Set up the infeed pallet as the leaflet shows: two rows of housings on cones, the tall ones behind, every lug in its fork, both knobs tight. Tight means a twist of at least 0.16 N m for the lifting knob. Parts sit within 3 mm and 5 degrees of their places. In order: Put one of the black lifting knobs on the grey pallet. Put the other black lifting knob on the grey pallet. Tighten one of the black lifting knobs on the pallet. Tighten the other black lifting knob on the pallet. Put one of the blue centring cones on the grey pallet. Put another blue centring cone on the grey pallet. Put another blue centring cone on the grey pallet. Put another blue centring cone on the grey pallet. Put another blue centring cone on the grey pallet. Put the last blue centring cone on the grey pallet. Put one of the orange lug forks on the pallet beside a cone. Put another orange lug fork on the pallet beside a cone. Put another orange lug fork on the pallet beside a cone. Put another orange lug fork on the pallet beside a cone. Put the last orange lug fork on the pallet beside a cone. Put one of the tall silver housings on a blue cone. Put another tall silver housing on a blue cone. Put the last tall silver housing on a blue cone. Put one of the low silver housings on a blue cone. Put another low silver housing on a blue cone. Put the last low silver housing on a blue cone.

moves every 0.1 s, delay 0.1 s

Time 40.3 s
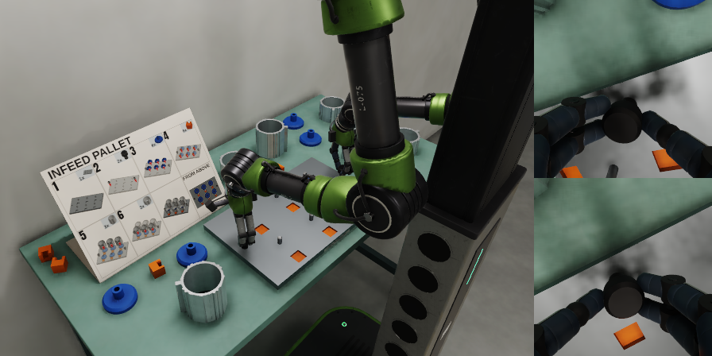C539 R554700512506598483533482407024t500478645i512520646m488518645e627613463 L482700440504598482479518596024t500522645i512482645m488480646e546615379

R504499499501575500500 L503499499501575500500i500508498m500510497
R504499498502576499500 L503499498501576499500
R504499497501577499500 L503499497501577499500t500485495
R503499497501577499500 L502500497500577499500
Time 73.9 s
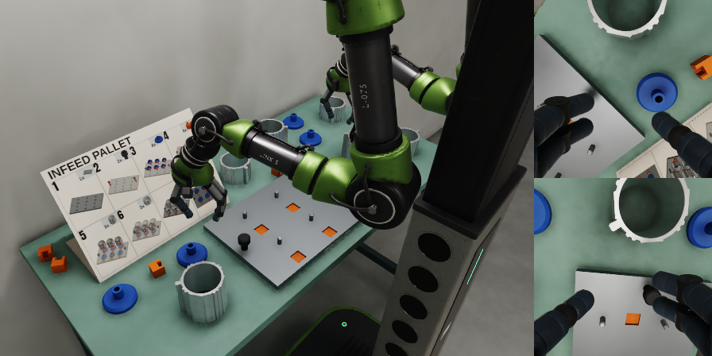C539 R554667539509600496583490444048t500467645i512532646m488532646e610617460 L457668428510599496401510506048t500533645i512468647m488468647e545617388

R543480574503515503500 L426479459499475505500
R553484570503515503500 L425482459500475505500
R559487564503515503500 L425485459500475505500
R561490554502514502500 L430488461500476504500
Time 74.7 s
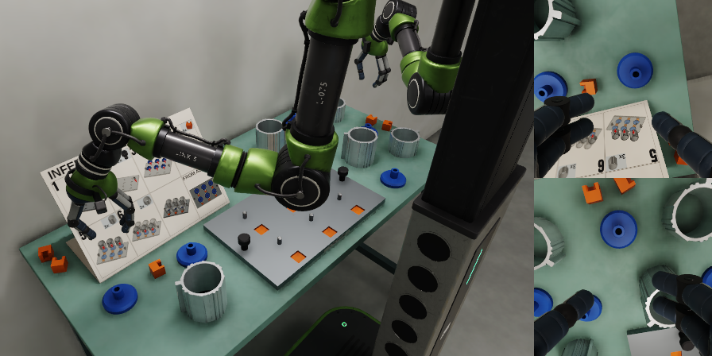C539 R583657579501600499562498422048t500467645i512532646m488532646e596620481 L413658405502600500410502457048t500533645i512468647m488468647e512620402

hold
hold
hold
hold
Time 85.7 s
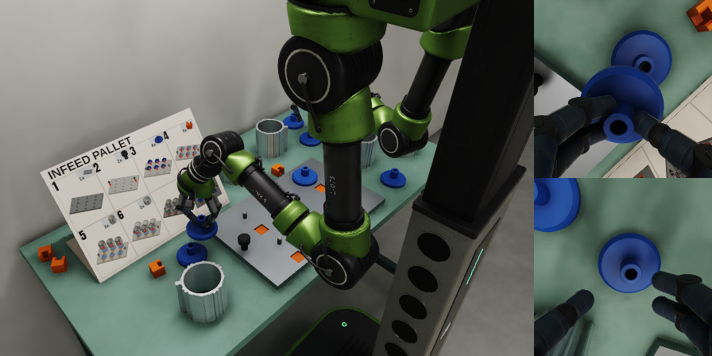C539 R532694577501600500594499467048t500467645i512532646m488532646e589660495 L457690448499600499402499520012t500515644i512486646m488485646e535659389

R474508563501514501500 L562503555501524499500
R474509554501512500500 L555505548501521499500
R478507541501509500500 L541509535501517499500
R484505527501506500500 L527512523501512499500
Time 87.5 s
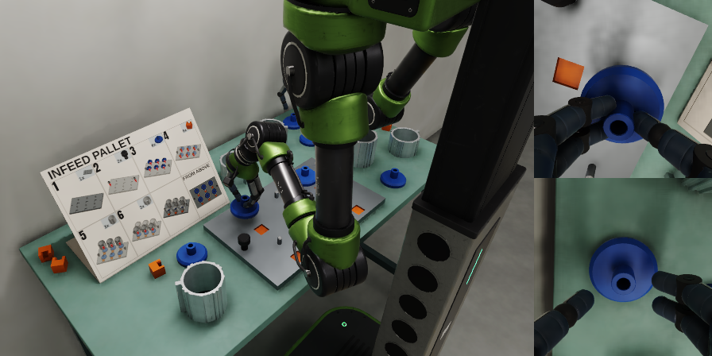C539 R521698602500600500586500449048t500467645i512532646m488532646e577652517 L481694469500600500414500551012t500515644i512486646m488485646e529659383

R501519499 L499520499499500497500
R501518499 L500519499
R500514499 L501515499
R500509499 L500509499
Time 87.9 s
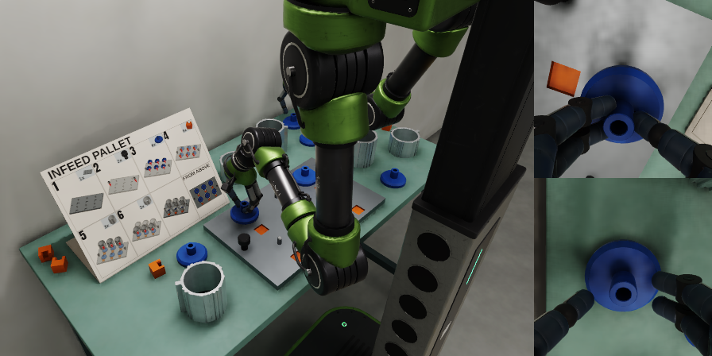C539 R521704602500600500586500449048t500467645i512532646m488532646e577652517 L480700469504600498414504551012t500515644i512486646m488485646e529659384

hold
hold
hold
hold
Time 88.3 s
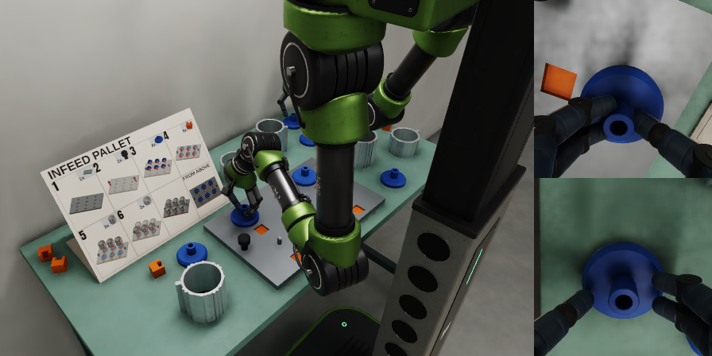C539 R521706602500600500586500449048t500467645i512532646m488532646e577652517 L480702469504600499414505551012t500515644i512486646m488485646e529659383

Rt500504500i500496500m500496500 Lt500491497i500508497m500509497
R500500499t500512500i500488500m500489500 L501499499t500497499i500503499m500503499
Rt500512500m500489500 Lt500501500i500499500m500499500
Rt500512500i500488500m500489500 Lt500502500i500498500m500498500
Rt500512500i500488500m500489500 L500498499t500503500i500497500m500497500
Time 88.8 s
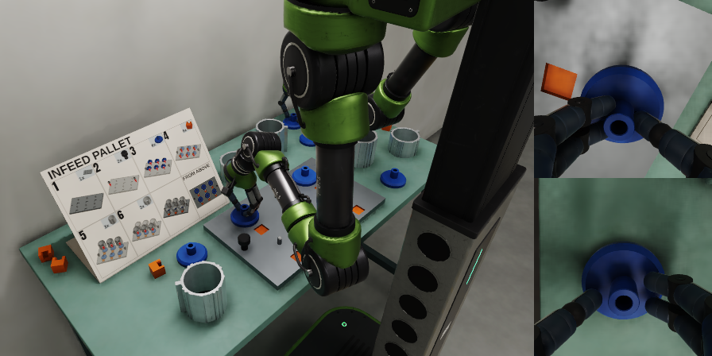C539 R521706602500600500586500449030t500476645i512523647m488524646e577652517 L480702469504600498414504551014t500516644i512485646m488484646e529659383

R501498499t500501500i500499500m500499500 L500496499t500504500i500496500m500496500
R501495499t500505498i500496499m500497499 L500491499t500513500i500485500m500486500
R501489498t500511495i500491496m500494497 L500485498500499500500t500514501
R502475496500497500500t500515493i500488495m500490496 L498479496500495501500
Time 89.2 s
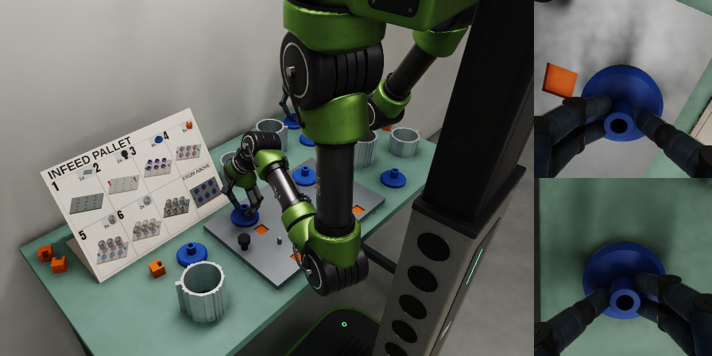C539 R521706602500600500586500449018t500482646i512518647m488517646e577652517 L480701469504600499414504551026t500522644i512479646m488478646e529659383

R503460490500493500500i500488495 L494475492500489501500i500495500
R506448475500488500500t500513495i500486495m500490497 L486477484500480501500
R509443457500484500500t500512496 L477483476499472501500t500501500
R512447439500482500500 L471490470499467501500
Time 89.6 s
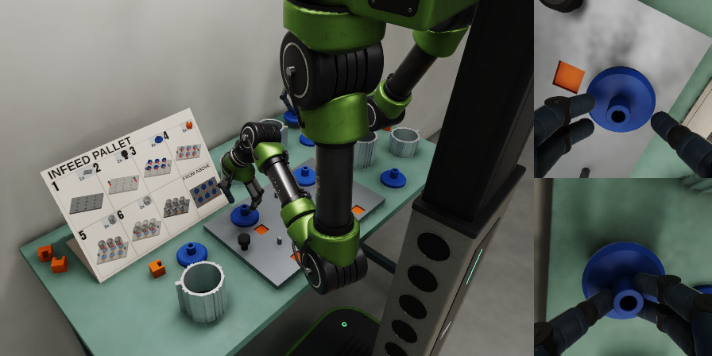C539 R522696600500600500589500454013t500486644i512517646m488515645e578653516 L479694467504600499409504542046t500532645i512469646m488469646e529659385

R512455427500480500500 L468495467499464502500
R510464420499480500500 L467498466499463502500
R507471416499480499500 L467501466499463502500
R504478413499480499500 L466504466499463502500
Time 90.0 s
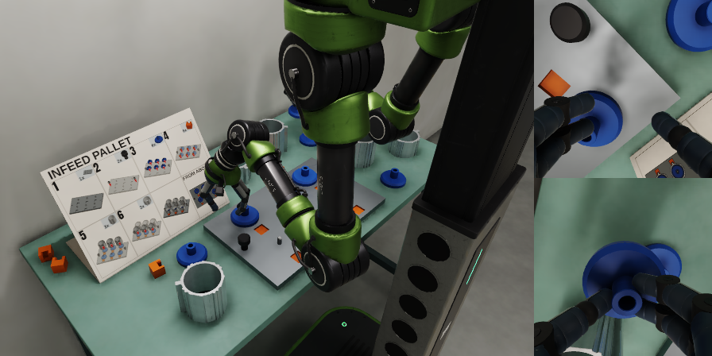C539 R525681580499600501596501473013t500485644i512516646m488515645e583657505 L469692458503600500400503506047t500533645i512468646m488468646e530660387

R500484412499479499500 L466506466499463502500
R495490411499479500500 L467507466499463502500
R491494411499479500500 L468509466499464502500
R486500411499480500500 L470510469499466502500
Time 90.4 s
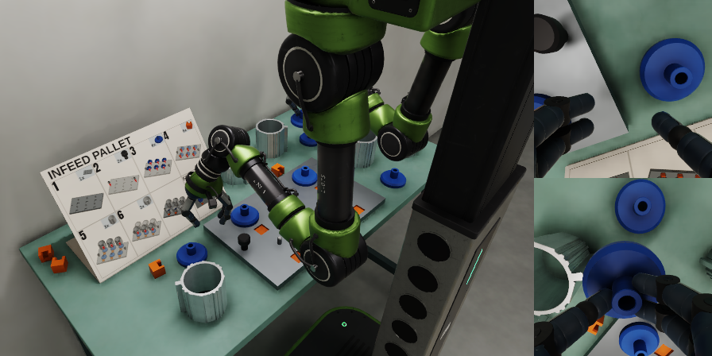C539 R525676553500600501600500495013t500485644i512516646m488515645e589660491 L458693447502600500406502466047t500533645i512468646m488468646e530660391

R481504413499480500500 L473510473499470502500
R477510415499480500500 L480509479500476501500
R473515417499480500500 L486507486500483501500
R470523420499480500500 L493504492
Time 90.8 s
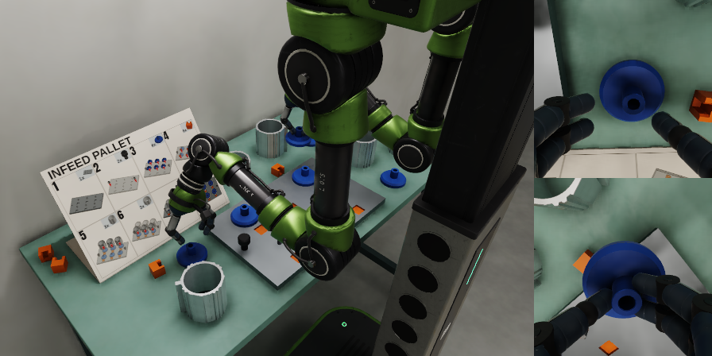C539 R519676526500600501599500517013t500485644i512516646m488515645e597661481 L449696438500600500423500436047t500533645i512468646m488468646e527661396

R468529423499480500500
R469534432499481500500 L500500498
R472536443499483501500
R479531458499487501500
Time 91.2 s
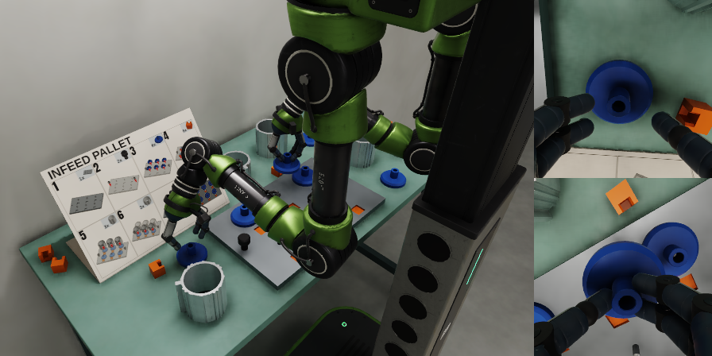C539 R510684502501600501593499537013t500485644i512516646m488514645e600661480 L447698436500600500428500430047t500533645i512468646m488468646e526661397

R485524472499490501500
R492515484
hold
hold
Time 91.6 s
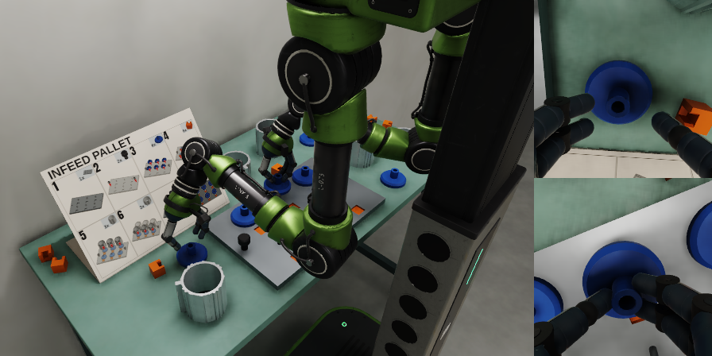C539 R504693491500600501587499549013t500485644i512516646m488514645e600661481 L447698436500600500428500430047t500533645i512468646m488468646e526661397

hold
hold
hold
R500504499500500498500 L500504501
R499509499500500496500 L500510501500499500500
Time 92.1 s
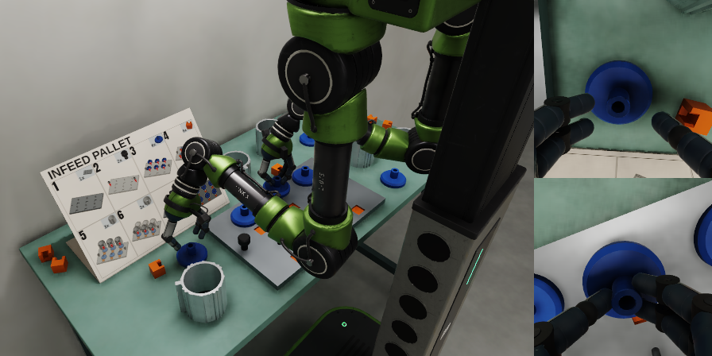C539 R503694490500600500587500549013t500485644i512516646m488514645e600661481 L447698436500600500428500430047t500533645i512468646m488468646e526661396

R499515499 L501517501
R500518499 L501520501
R501518499 L501519500
R501514499 L501515500
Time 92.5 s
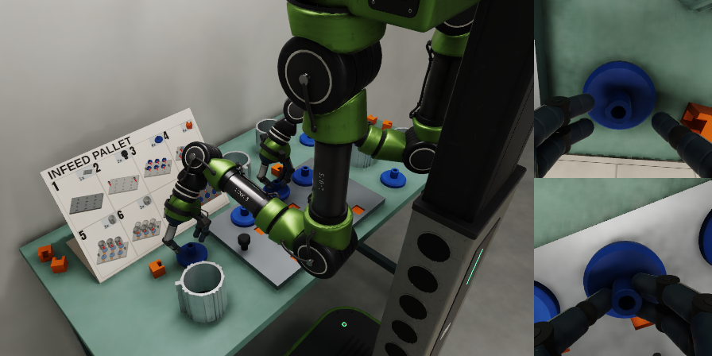C539 R503698490504600500587497549013t500485644i512516646m488514645e599661481 L447702437500600500429500430047t500533645i512468646m488468646e527661396

R501509499 L501510500500500500500
hold
hold
hold
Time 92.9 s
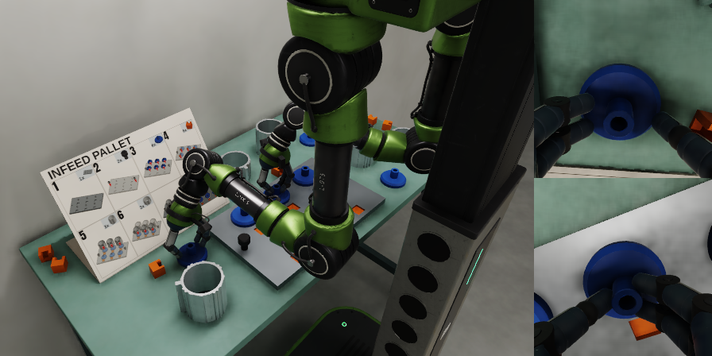C539 R503701490504600501587497549012t500486644i512516646m488515645e599661481 L447706437500600500429500430047t500533645i512468646m488468646e527661396

hold
Rt500509496i500490496m500492497 L501500499t500496500i500504500m500503500
R501499499t500503499i500497499m500497499 Lt500488500i500511500m500511500
Rt500499500i500501500m500501500 Li500511500
Rt500498500i500502500m500502500 Lt500488500i500511500m500511500
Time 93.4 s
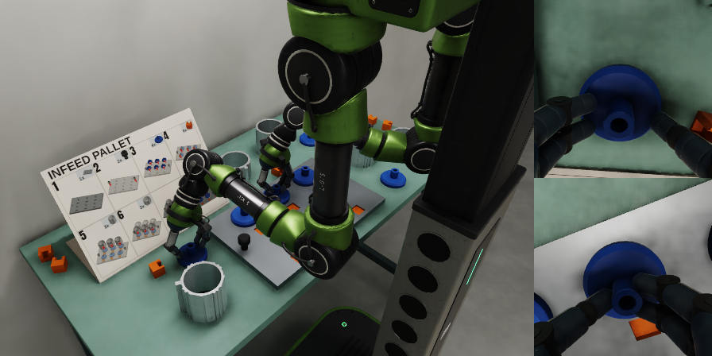C539 R503701490504600500587497549013t500485644i512517646m488515646e599661481 L447706437500600500429500430040t500529645i512472646m488472646e527661396

R501497499t500497500i500503500m500503500 Lt500488500i500511500m500511500
R501493500t500496500i500504500m500504500 Lt500498500i500504500m500504500
R502483501500501500500t500487501i500512500m500514501 L501496500t500497498i500502499m500502499
R506474505500503500500t500486501i500514500m500514501 L501491500500501500500t500492496i500505498m500506498
